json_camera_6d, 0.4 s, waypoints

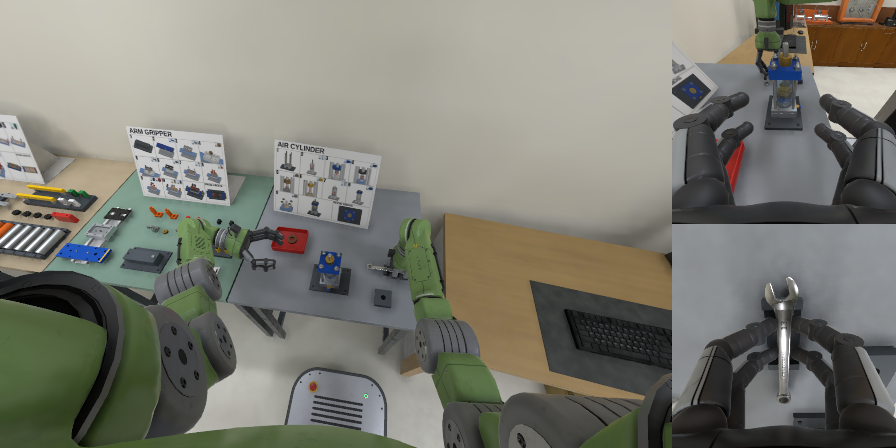R 224 171 898, 0 58 81, -14 80 -58, 13, tips 18 -14 147, 18 15 147, -18 15 146, -18 -15 146. L -193 88 783, 96 26 13, -14 80 -58, 72, tips 18 44 147, 18 -44 147, -18 -43 147, -18 44 146. Base. Camera 846, 0 -59 -81
{"right": {"position": [0.224, 0.171, 0.898], "rotation": [0.990, 0.114, -0.079, -0.139, 0.803, -0.579], "gripper": 0.013, "thumb": [0.018, -0.014, 0.147], "index": [0.018, 0.015, 0.147], "middle": [-0.018, 0.015, 0.146], "ring": [-0.018, -0.015, 0.146]}, "left": {"position": [-0.193, 0.088, 0.783], "rotation": [0.254, -0.536, -0.805, -0.144, 0.802, -0.579], "gripper": 0.072, "thumb": [0.018, 0.044, 0.147], "index": [0.018, -0.044, 0.147], "middle": [-0.018, -0.043, 0.147], "ring": [-0.018, 0.044, 0.146]}, "base": [0.000, 0.000, 0.000]}

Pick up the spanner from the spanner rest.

{"right": {"position": [0.224, 0.171, 0.898], "rotation": [0.990, 0.114, -0.079, -0.139, 0.803, -0.579], "gripper": 0.003, "thumb": [0.019, -0.005, 0.143], "index": [0.018, 0.003, 0.142], "middle": [-0.018, 0.004, 0.142], "ring": [-0.018, -0.003, 0.142]}, "left": {"position": [-0.194, 0.088, 0.783], "rotation": [0.254, -0.536, -0.805, -0.144, 0.802, -0.579], "gripper": 0.072, "thumb": [0.018, 0.044, 0.147], "index": [0.018, -0.044, 0.147], "middle": [-0.018, -0.044, 0.147], "ring": [-0.018, 0.044, 0.147]}, "base": [0.000, 0.000, 0.000]}
